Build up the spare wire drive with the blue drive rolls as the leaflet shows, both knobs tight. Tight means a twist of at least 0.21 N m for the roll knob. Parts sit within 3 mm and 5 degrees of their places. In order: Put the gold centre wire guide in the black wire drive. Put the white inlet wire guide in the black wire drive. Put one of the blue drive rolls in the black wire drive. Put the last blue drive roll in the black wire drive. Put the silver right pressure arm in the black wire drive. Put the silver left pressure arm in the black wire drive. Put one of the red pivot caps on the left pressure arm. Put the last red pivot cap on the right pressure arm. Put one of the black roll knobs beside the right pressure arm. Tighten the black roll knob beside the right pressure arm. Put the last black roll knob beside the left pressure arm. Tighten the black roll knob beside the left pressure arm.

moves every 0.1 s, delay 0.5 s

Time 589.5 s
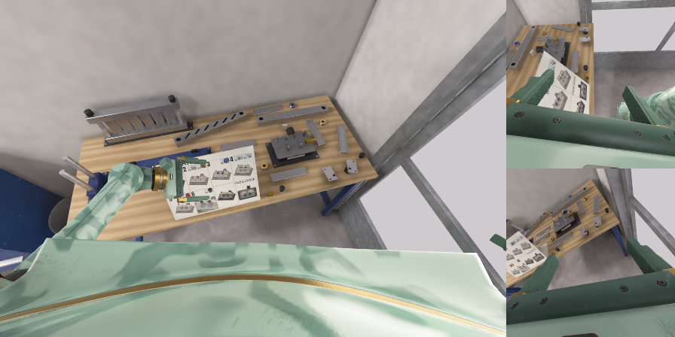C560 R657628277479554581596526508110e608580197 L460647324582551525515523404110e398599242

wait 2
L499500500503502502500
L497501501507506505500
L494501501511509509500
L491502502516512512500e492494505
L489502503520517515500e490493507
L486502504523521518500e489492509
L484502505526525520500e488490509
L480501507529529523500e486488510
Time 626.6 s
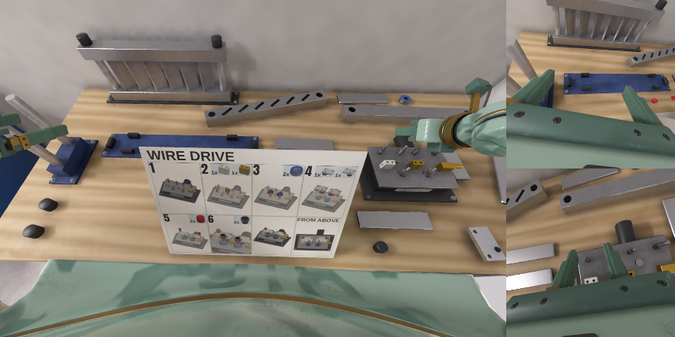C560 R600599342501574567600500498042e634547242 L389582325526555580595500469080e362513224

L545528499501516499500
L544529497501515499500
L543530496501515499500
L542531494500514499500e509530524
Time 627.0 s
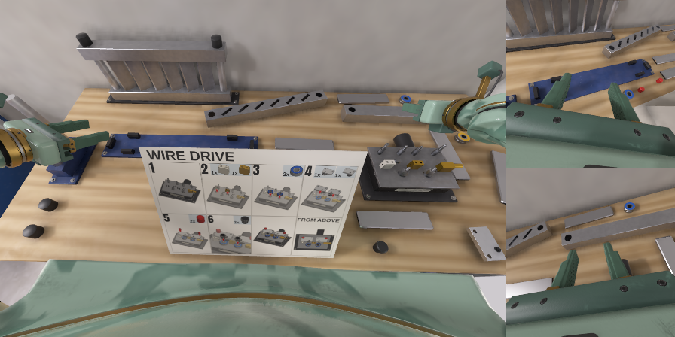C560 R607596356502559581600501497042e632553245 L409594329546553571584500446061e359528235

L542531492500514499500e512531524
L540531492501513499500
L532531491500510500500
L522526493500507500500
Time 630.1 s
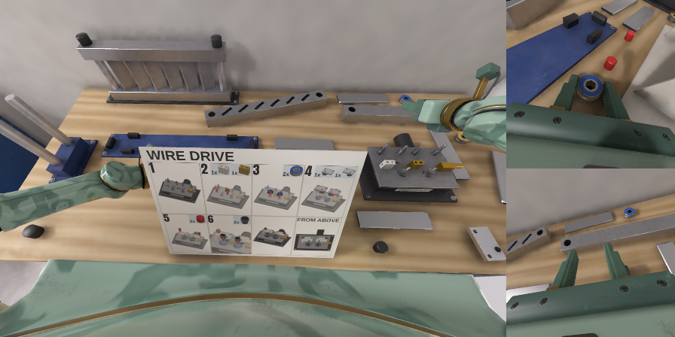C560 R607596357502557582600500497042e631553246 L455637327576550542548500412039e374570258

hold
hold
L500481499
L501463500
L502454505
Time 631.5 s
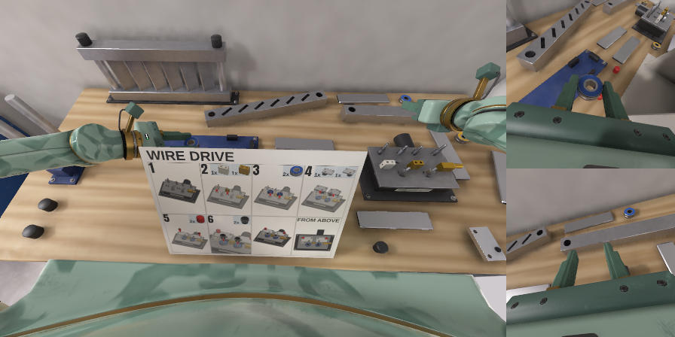C560 R607596357502557582600500497042e631553245 L457603334576550542548500412039e368543267

L505451506e500482499
L505451505e501483500
L505454503e502483500
L504462501e502488500
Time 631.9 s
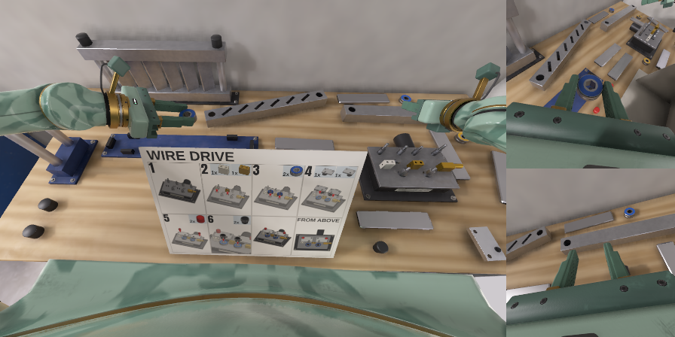C560 R607596357502557582600500497042e631553245 L459585338576551541548500412039e367533268

L503476501e501493500
L501492500500500500500
hold
hold
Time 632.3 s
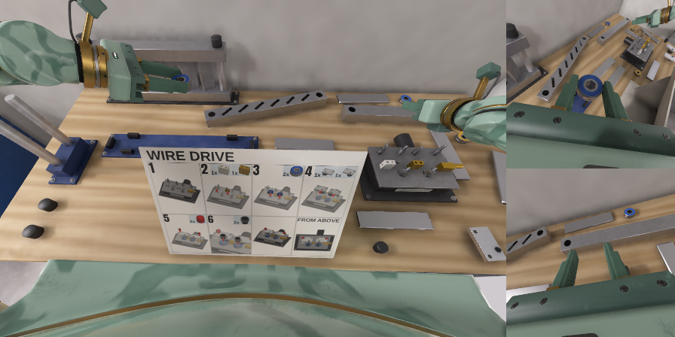C560 R607596357502558582600500497042e631553245 L461561341576550541548500412039e368523268

hold
B499497503
B498492508
B496486513
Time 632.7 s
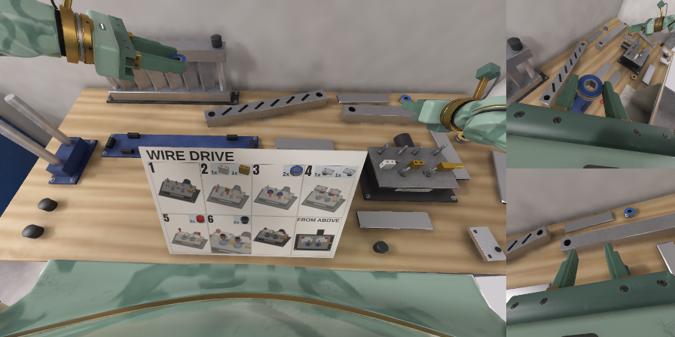C560 R607596357502557582600500497042e632553245 L462555341576550541548500412039e368521268

B494480519
B493474524
B492469529
B490465533
B489461536
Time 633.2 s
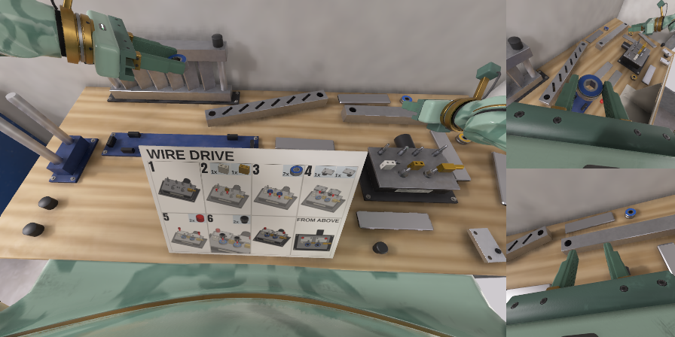C560 R607596357502557582600500497042e633553246 L462556341576550541548500412039e369521267

B489457540
B488455543
B488453544
B488452545
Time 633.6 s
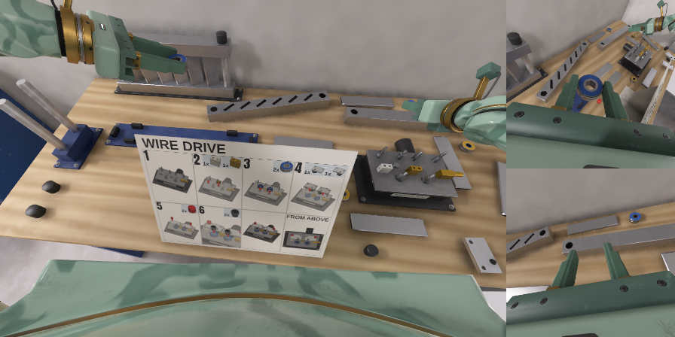C560 R607596357502557582600500497042e633553246 L462555341576550541548500412039e369521266

B487451545
B487452544
B488453544
B488455542
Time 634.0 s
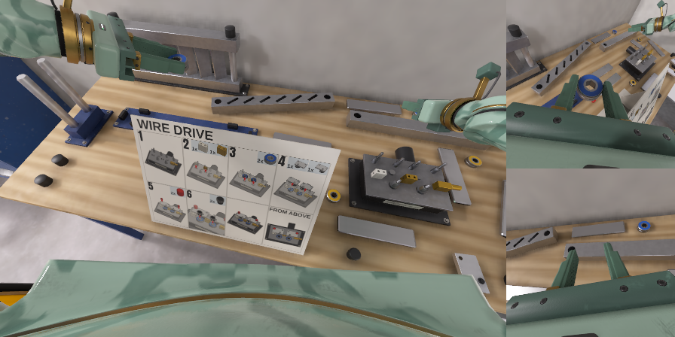C560 R607596357502558582600500497042e634553247 L462555341576550541548500412039e370521265

R500500500 B489459539
B490462536
B491465532
B492471527
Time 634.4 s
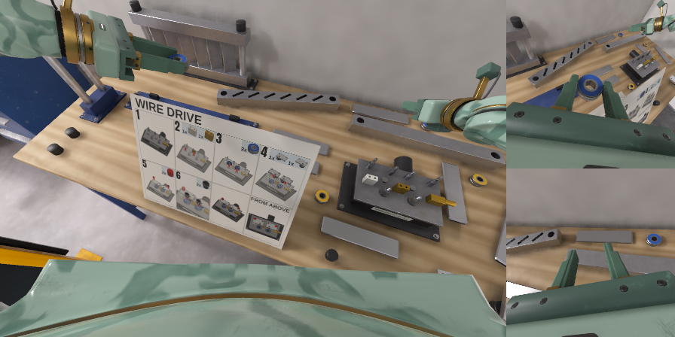C560 R607596357502557582600500497042e633553247 L462555341576550541548500412039e370521265

B493476523
B494481518
B496487513
B498493506
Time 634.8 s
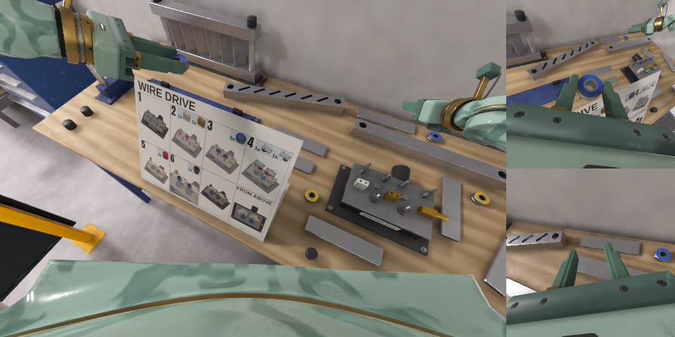C560 R607596357502557582600500497042e633553246 L462555341576550541548500412039e369521266

hold
hold
hold
hold
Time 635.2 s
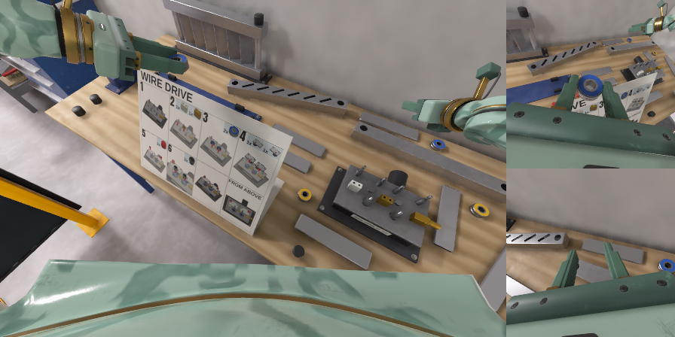C560 R607596357502557582600500497042e632553246 L462555341576550541548500412039e368521268

hold
R510498498498507500500
R520498497495514501500
R524503497494517501500
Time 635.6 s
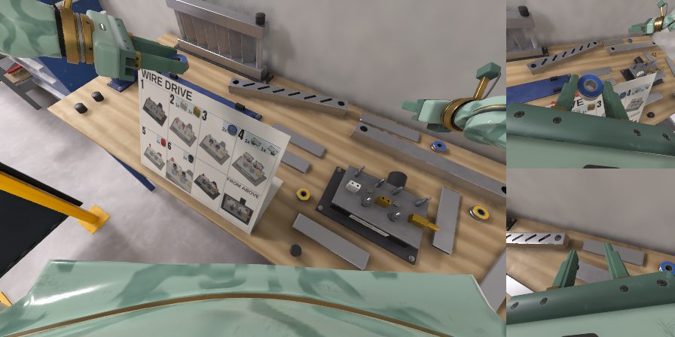C560 R607596357502557582600500497042e632553245 L462555341576550541548500412039e368521268

R524508497493518501500
R524511497493518502500
R525512496494518502500
R524513495494518502500
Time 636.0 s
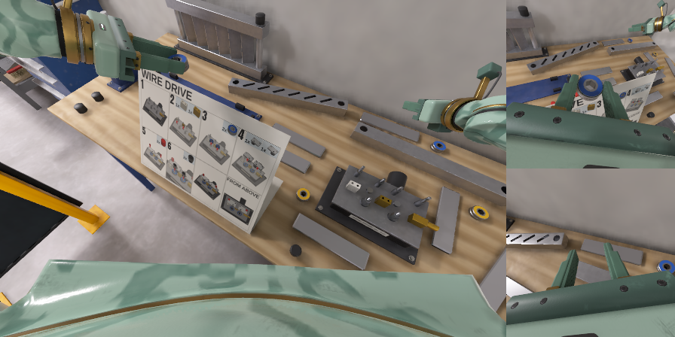C560 R610596357508559580599500490042e631553246 L462555341576550541548500412039e368521268

R524513495494518503518
R523514496494518503500
R523515496495517503500
R523517495495518504500
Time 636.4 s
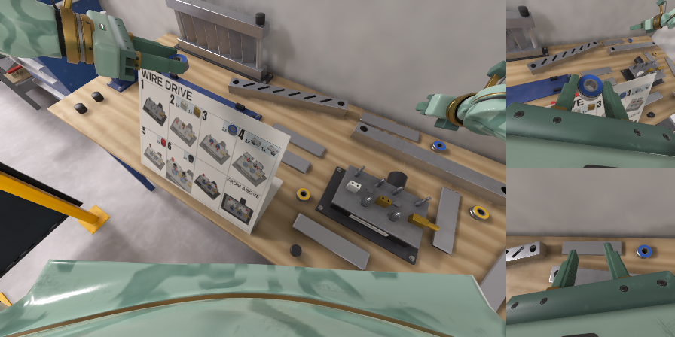C560 R621600355526567569593501464042e629556250 L462555341576550541548500412039e368521268

R523516495495518504500
R522517495495518504500
R521518495496518505500
R521520495496517505500
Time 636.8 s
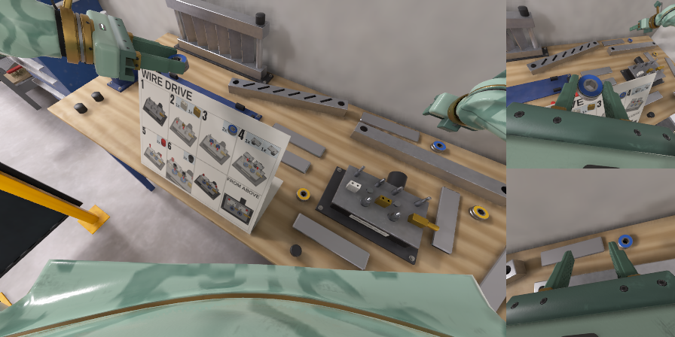C560 R631606354540574554580500440060e626560255 L462555341576550541548500412039e368521268

R521522495497517505500
R518526495498516505500
R515527496498513504500
R508517498499507502500
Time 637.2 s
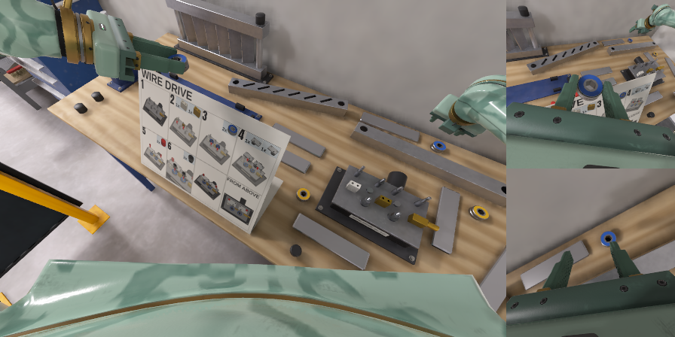C560 R640612352546580538564500423060e623563259 L462555341576550541548500412039e368521268

hold
R500499499
hold
R501502500
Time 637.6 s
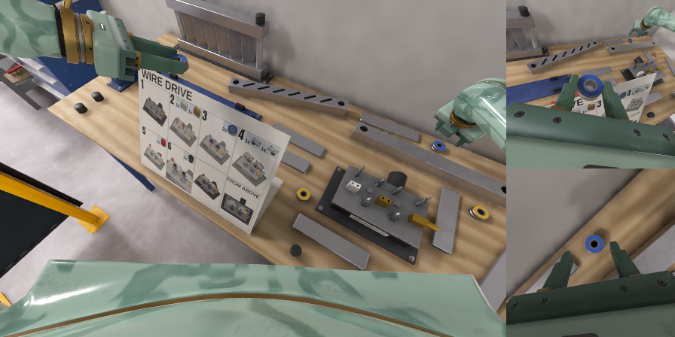C560 R650624350547586520540500408060e615567269 L462555341576550541548500412039e368521268

R504511504500499500500
R506520506500498500500
R505521505
R503518502500499500500
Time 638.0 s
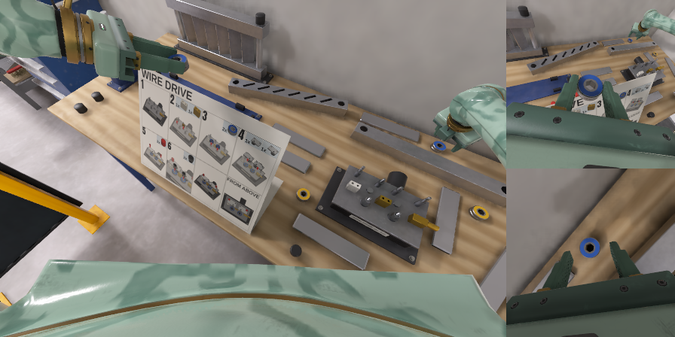C560 R652627350547586518536500407060e615568269 L462555341576550541548500412039e368521268

R501509500
R500502499
hold
R500499500500500500460
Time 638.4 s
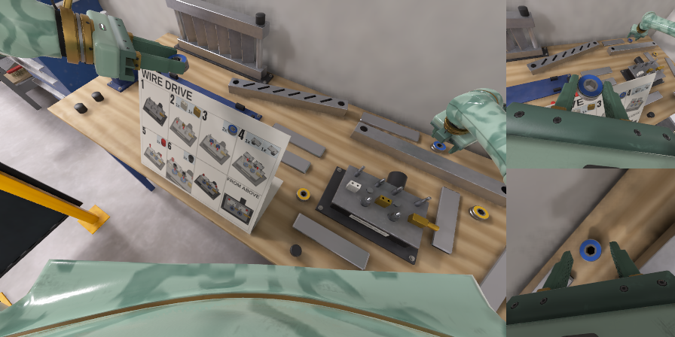C560 R654633352546587519538500407060e611569273 L462555341576550541548500412039e368521268

R500499500500500500460
R500500500500500500460
R500500499500500500490
R500500499500500500490
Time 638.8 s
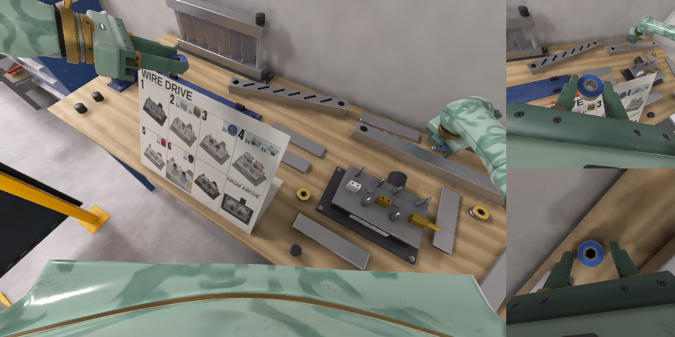C560 R654637352546587519538500408060e609569274 L462555341576550541548500412039e368521268

R500500500500500500490
hold
hold
hold
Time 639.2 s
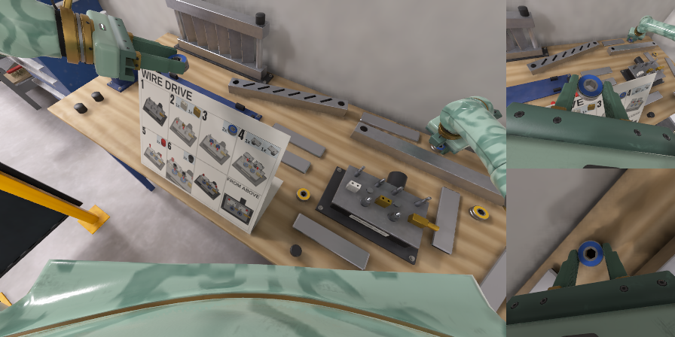C560 R654637352546587519538500408039e609569275 L462555341576550541548500412039e368521268

hold
R500482500
R498466500500499500500
R486461500500494500500
R472465502500488500500
R464471503500484500500
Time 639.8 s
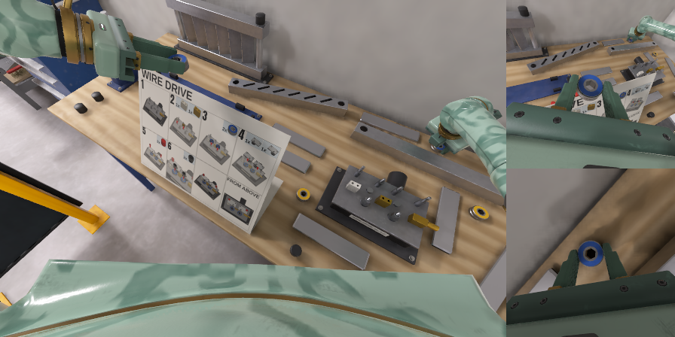C560 R654637352546587519538500408039e609569275 L462555341576550541548500412039e368521268

R461476503500483500500
R460478503500483501500
R460479503500482501500
R460480503500482500500
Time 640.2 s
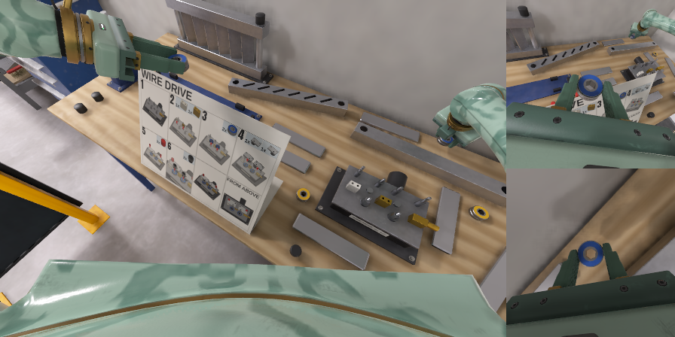C560 R649624352545586522544500410039e616567268 L462555341576550541548500412039e368521268

R460481502500483500500
R459482502500483501500
R459483502500482500500
R459484503500482500500
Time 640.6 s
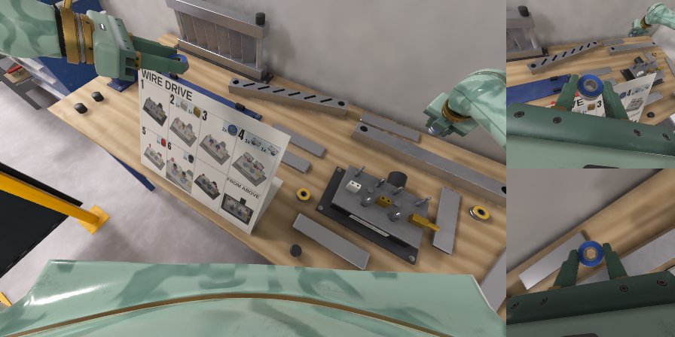C560 R632614354538586533566500424039e620565263 L462555341576550541548500412039e368521268

R459484503500483501500
R460485502500483501500
R459486502500482500500
R459488501500483500500
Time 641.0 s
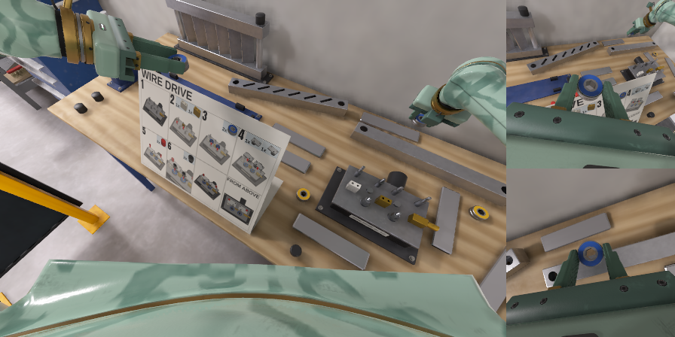C560 R615606354528586542583500444039e621564263 L462555341576550541548500412039e368521268

R459490501500483500500
R462496501500484500500
R466503501500486501500
R480503500500491501500
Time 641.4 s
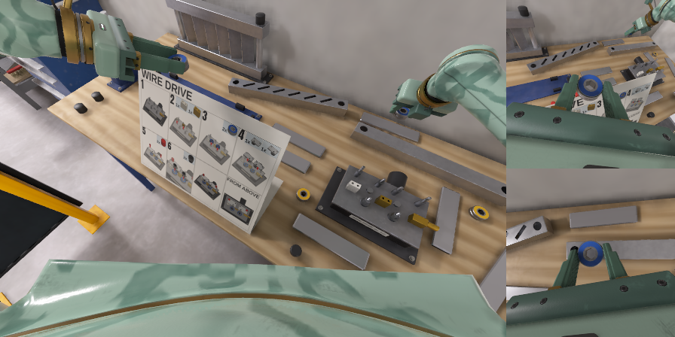C560 R597600356516586548595500468039e619564266 L462555341576550541548500412039e368521268

hold
R500499499
hold
R500499500
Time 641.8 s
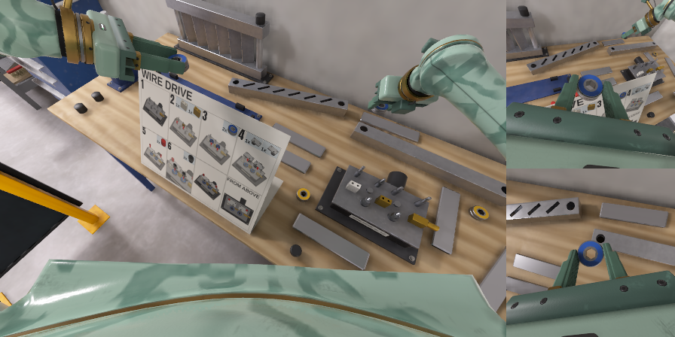C560 R582597356506587550599499489039e617565269 L462555341576550541548500412039e368521268

B498501495
B494503485
B490506473
B486509462
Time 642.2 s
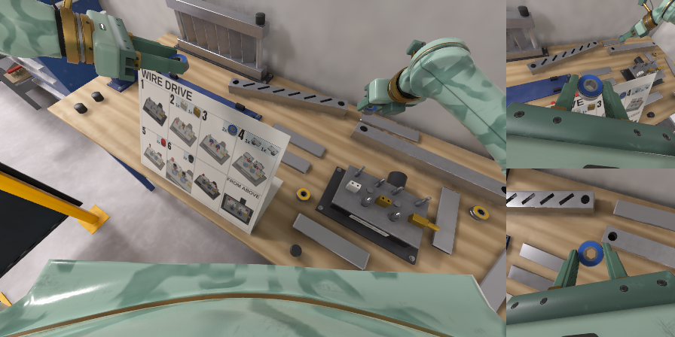C560 R576598356501587550600500497039e615566270 L462555341576550541548500412039e368521268

B483511453
B480513445
B477514437
B475516431
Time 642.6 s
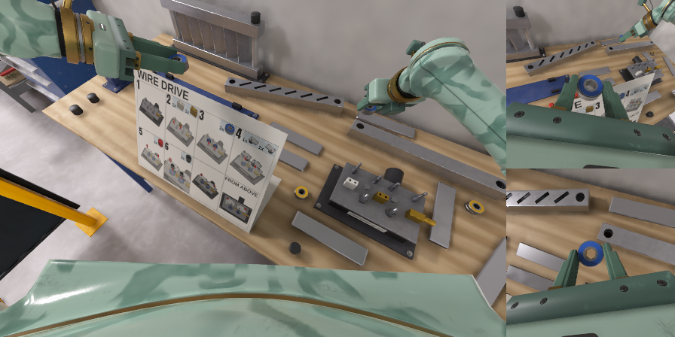C560 R576598356501587550600500497039e615566270 L462556341576550541548500412039e368521268

B474518427
B473519423
B472519422
B472518422
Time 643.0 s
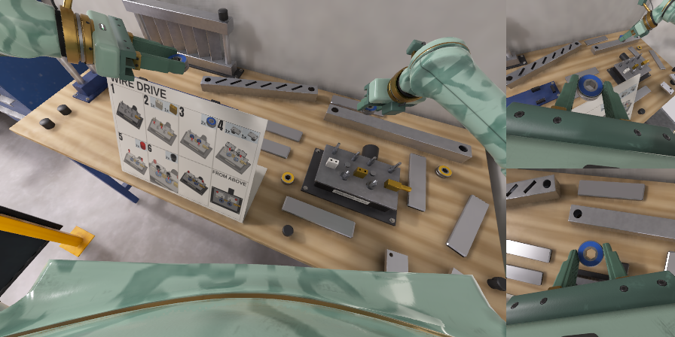C560 R576598356501587550600500497039e615566270 L462556341576550541548500412039e368521268

B473518424
B474517428
B476516433
B478514441
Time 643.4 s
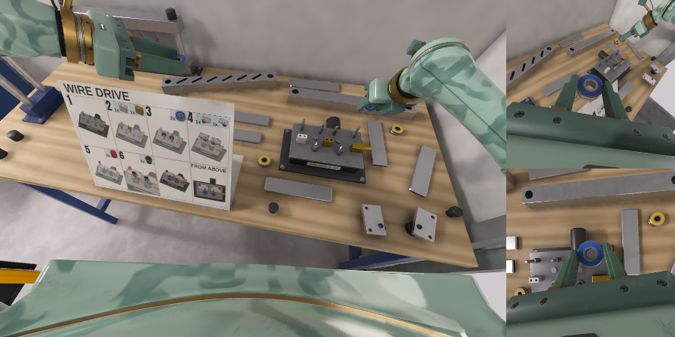C560 R576598356501587550600500497039e615566270 L462556341576550541548500412039e368521268

B481512449
B485510457
B488507467
B492504479
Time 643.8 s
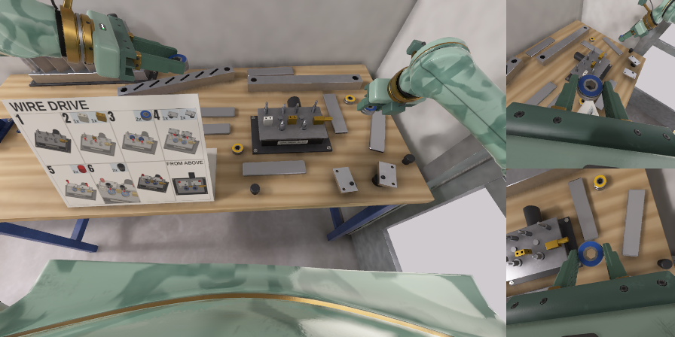C560 R576598356501587550600500497039e615566270 L462555341576550541548500412039e368521268

B496502489
hold
hold
hold
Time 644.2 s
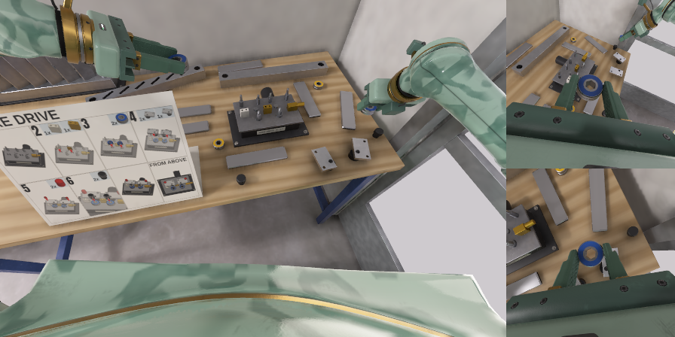C560 R576598356501587550600500497039e615566270 L462555341576550541548500412039e368521268

hold
L514488508503500493500
L527477518507500487500
L531473523508498484500
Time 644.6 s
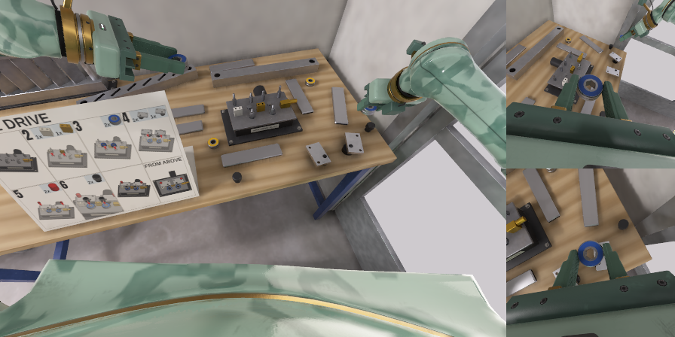C560 R576598356501587550600500497039e615566270 L462556341576550541548500412039e368521268

L531472523507497483500
L528472522507496482500
L525473522506495482500
L523474522506494483500
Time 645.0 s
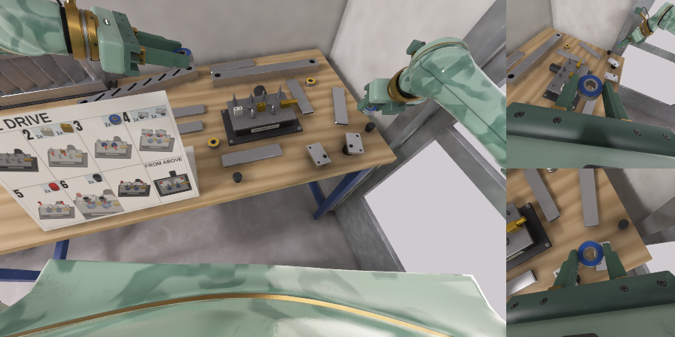C560 R576598356501587550600500497039e615566270 L466552344579543543547500412039e369521270

L520476522505493483500
L517478522504492483500
L515479522504491484500
L512483523503489485500
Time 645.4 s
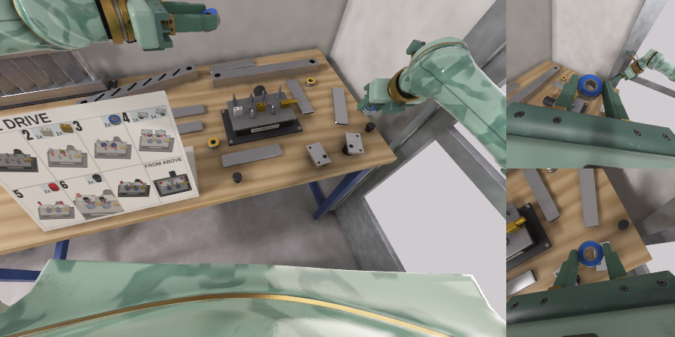C560 R576598356501587550600500497039e615566270 L481539355585515551552496414039e377525282

L509487523502488486500
L507495520500487491500
L505505515498486496500
L503515509496485502500
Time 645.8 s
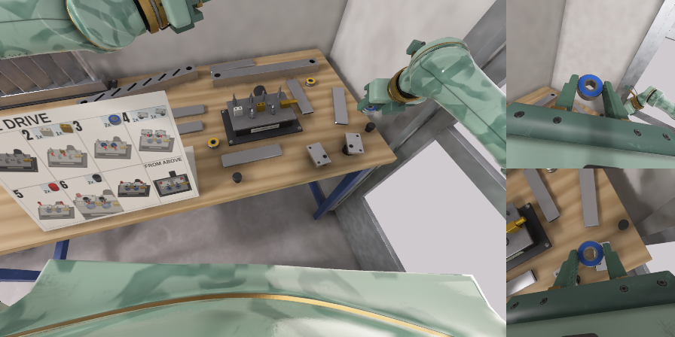C560 R576598356501587550600500497039e615566270 L489529365579491560559488420039e386525291

L502523504495485507500
L502527502493485509500
L502530502492485509500
L502531501491486509500
